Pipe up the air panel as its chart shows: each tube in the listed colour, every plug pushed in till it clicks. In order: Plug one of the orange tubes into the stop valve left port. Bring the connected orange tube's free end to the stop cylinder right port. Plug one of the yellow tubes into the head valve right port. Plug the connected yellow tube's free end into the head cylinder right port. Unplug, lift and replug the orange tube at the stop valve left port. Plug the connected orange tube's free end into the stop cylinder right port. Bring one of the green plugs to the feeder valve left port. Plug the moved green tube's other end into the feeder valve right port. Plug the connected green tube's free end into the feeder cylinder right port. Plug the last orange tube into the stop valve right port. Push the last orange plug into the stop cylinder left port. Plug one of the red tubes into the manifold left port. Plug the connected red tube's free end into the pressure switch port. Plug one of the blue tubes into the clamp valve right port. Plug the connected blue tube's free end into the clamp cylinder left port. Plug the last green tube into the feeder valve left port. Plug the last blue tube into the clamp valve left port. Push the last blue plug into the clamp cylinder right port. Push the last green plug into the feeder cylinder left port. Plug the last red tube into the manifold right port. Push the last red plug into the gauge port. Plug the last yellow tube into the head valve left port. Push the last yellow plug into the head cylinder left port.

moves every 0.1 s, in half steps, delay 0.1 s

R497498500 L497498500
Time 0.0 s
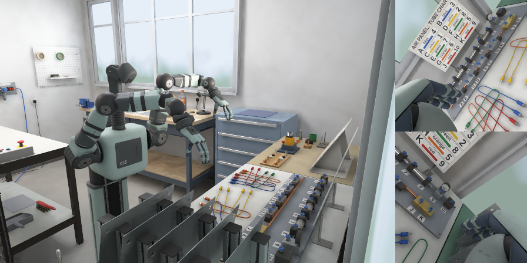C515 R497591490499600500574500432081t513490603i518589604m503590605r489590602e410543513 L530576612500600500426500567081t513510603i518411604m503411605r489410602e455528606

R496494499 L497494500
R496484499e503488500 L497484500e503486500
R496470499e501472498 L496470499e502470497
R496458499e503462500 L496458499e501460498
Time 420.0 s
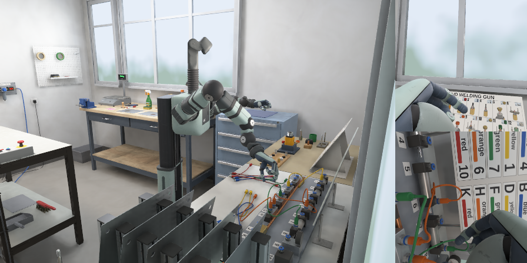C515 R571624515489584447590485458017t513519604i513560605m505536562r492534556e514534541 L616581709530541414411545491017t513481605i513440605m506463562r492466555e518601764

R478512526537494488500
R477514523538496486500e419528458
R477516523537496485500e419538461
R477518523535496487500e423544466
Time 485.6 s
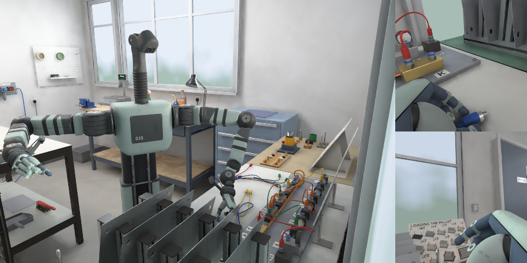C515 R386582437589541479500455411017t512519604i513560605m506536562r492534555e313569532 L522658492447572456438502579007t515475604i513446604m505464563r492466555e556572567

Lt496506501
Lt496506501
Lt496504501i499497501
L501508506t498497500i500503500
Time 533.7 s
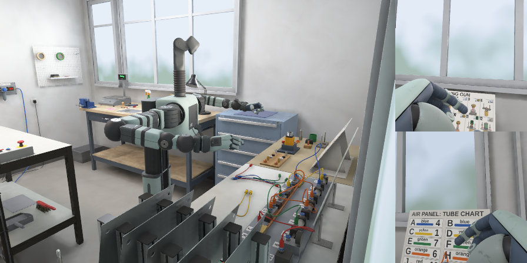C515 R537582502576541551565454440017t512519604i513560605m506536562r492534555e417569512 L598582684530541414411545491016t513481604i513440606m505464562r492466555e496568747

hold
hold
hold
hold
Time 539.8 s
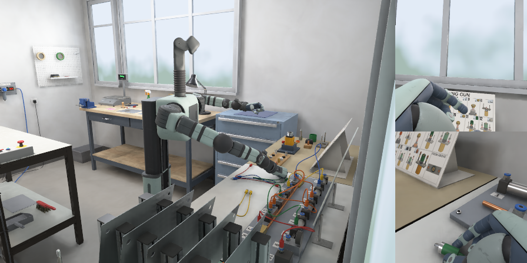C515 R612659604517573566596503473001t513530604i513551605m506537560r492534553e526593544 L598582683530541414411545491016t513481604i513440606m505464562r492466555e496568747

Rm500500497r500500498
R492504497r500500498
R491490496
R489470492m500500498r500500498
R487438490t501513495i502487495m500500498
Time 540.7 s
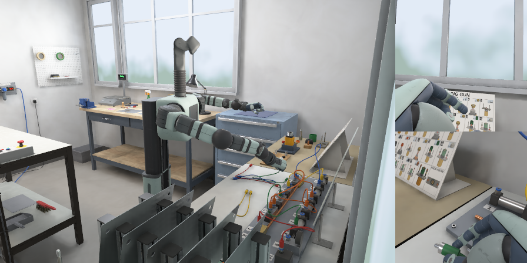C515 R609646601516573566596503473002t513529604i513551605m506537554r492534548e524585536 L598582683530541414411545491016t513481604i513440606m505464562r492466555e496568747

Ri501493498
R497492498t501509497i502491497
R487452490497498498500t501512496i502488496
R476410482494496495500t501513496r500501500
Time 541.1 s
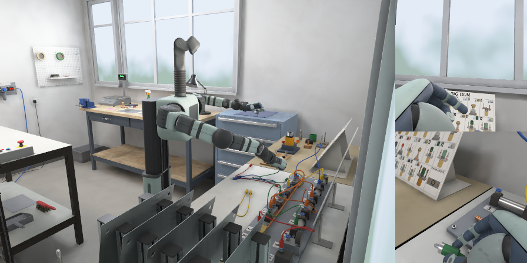C515 R609646601516573566596504473003t513529604i513551605m506538553r492535547e524585536 L598582683530541414411545491016t513481604i513440606m505464562r492466555e496568747

R470392477491496496500t502514495i502486495
R468392476488496496500
R470392477486496495500t502517494i503484494e479434471
R470394477486494495500t502520492i503481492e477436475
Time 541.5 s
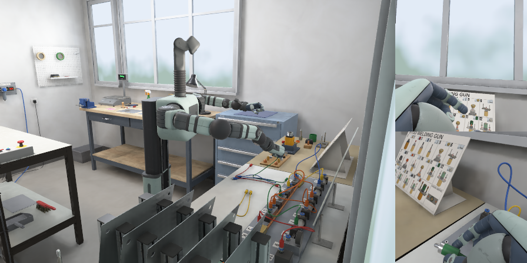C515 R603625597517577562597498475002t513530604i513551605m506538553r492536547e520570527 L598582683530541414411545491016t513481604i513440606m505464562r492466555e496568747

R471392478488494496500t503522490i504479490e477436480
R471390478488494496500t503524489i504476488
R472390481486496495500t503527487i505474487
R475390483486496495500t502520492i504480492
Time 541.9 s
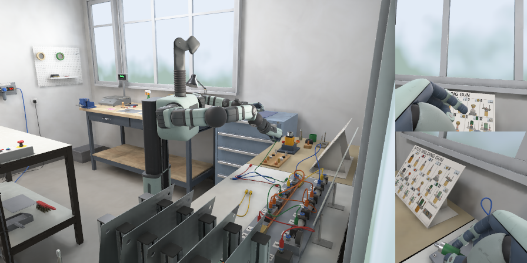C515 R598602592518582554598492479001t513530604i513550605m506538553r492536547e515556522 L598582683530541414411545491016t513481604i513440606m505464562r492466555e496568747

R480388487486494495500t503521491i504479491
R483390489488494496500t503520492i504480492
R486388492489494494500t501512496i502488496m500500499r500500499e484442518
R489388494488496493500t501512496e486444525
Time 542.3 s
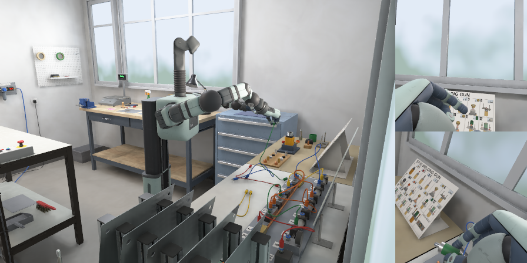C515 R594578588520586547598486484001t513530604i513550605m506538553r492536547e510540523 L598582683530541414411545491016t513481604i513440606m505464562r492466555e496568747

R490388497486496495500e487442533
R493386500486494495500e488440539
R494386501486494495500e489440544
R494390501486496495500
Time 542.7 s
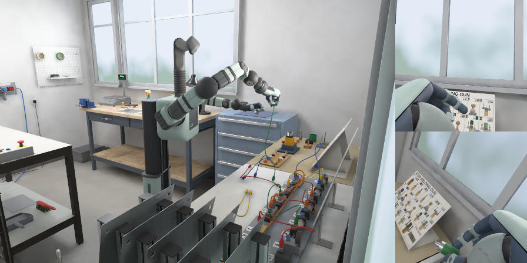C515 R593553588522589539598481489002t513529604i513550605m506538552r492536546e506528529 L598582683530541414411545491016t513481604i513440606m505464562r492466555e496568747

R488396499489496494500
R479406494489496494500t502516494i503485494r500500501
R460436487487498497500t502519493i503482493
R448466483487500500500t503521491i504480491
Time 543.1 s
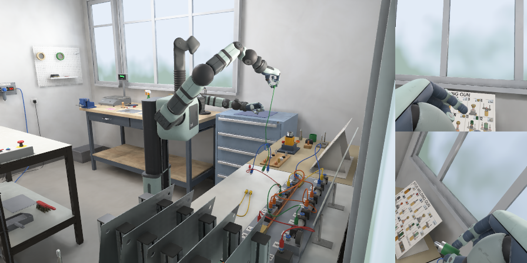C515 R591531587524592532597476494002t513529604i513550605m506538552r492536546e502516539 L598582683530541414411545491016t513481604i513440606m505464562r492466555e496568747

R461486485493500500500t503524489i505478489
Rt502522490i504479490
Rt501514495i502487495r500500499
Rt501512496i502489496
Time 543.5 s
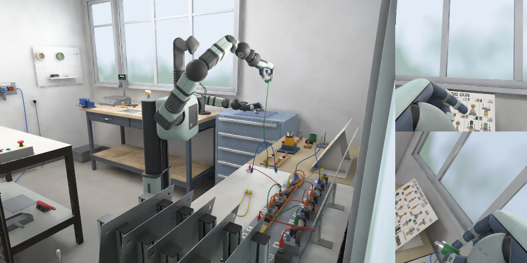C515 R584526584525593526597475496001t514530604i513550605m506538552r492536547e497512538 L598582683530541414411545491016t513481604i513440606m505464562r492466555e496568747

Ri502488496
hold
R492496497
R492496497
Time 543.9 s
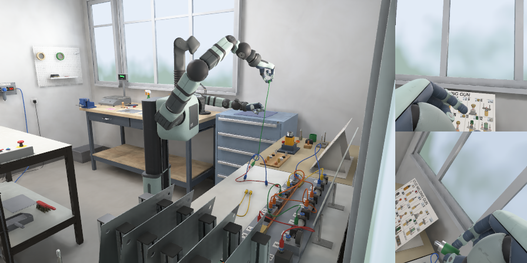C515 R584527585524593526597476496002t513530604i513551605m506538552r492536546e497512538 L598582683530541414411545491016t513481604i513440606m505464562r492466555e496568747

R494498498
hold
hold
hold
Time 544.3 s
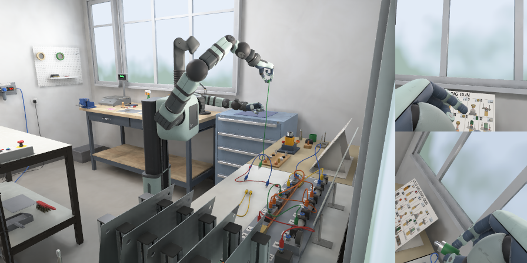C515 R584526585524593526597476496002t513530604i513551605m506538552r492536546e497512538 L598582683530541414411545491016t513481604i513440606m505464562r492466555e496568747

hold
hold
hold
hold
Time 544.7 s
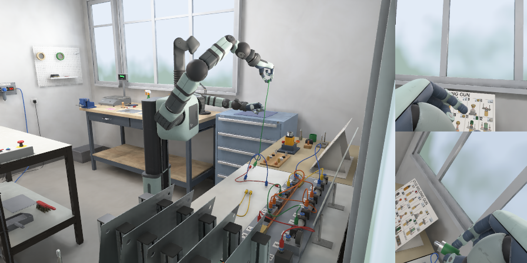C515 R584526585524593526597476496002t513530604i513551605m506538552r492536546e497512538 L598582683530541414411545491016t513481604i513440606m505464562r492466555e496568747

hold
hold
hold
hold
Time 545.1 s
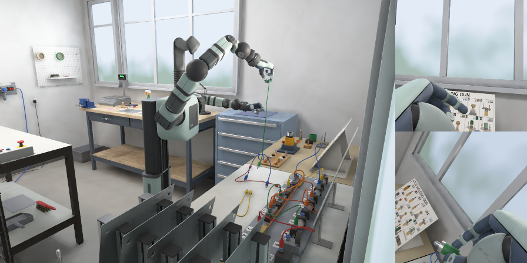C515 R584526585524593526597476496002t513530604i513551605m506538552r492536546e497512538 L598582683530541414411545491016t513481604i513440606m505464562r492466555e496568747

hold
hold
hold
hold
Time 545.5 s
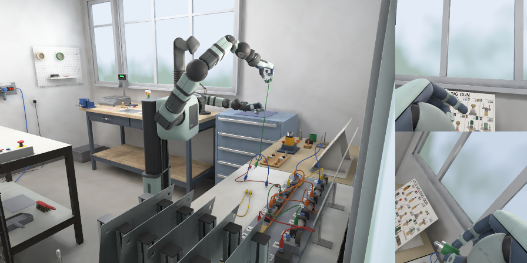C515 R584526585524593526597476496002t513530604i513551605m506538552r492536546e497512538 L598582683530541414411545491016t513481604i513440606m505464562r492466555e496568747

hold
hold
hold
hold
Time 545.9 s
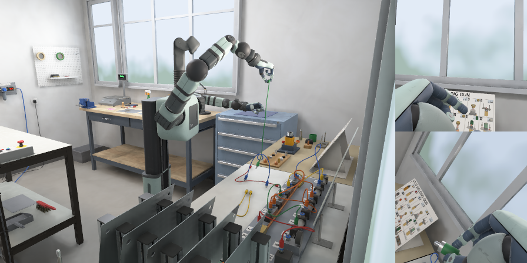C515 R584526585524593526597476496002t513530604i513551605m506538552r492536546e497512538 L598582683530541414411545491016t513481604i513440606m505464562r492466555e496568747

hold
hold
hold
hold
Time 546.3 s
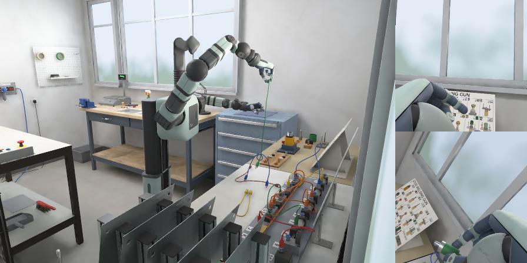C515 R584526585524593526597476496002t513530604i513551605m506538552r492536546e497512538 L598582683530541414411545491016t513481604i513440606m505464562r492466555e496568747

hold
hold
hold
hold
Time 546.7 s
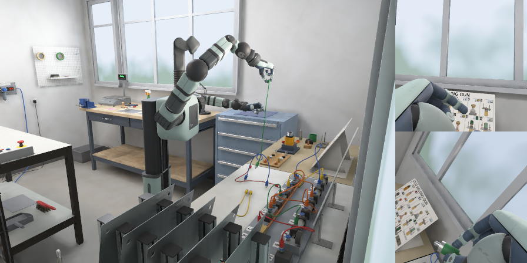C515 R584526585524593526597476496002t513530604i513551605m506538552r492536546e497512538 L598582683530541414411545491016t513481604i513440606m505464562r492466555e496568747

hold
hold
hold
hold
